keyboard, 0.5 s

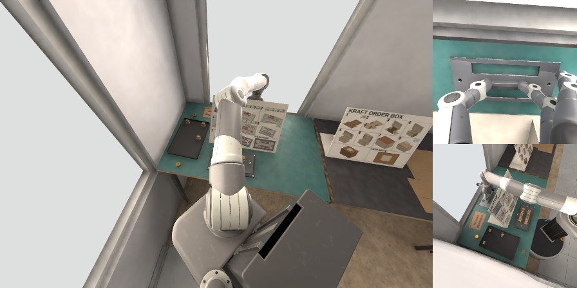R 255 799 844, 1 100 7, 98 0 -19, 54, tips 0 -39 176, 30 107 170, 0 38 178, -30 109 170. Base. Head -42 54. Camera 828, 0 81 59, 100 0 0

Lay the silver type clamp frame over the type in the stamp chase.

> a1 r46 s3 x15 index 0 -6 3 ring 0 -5 3
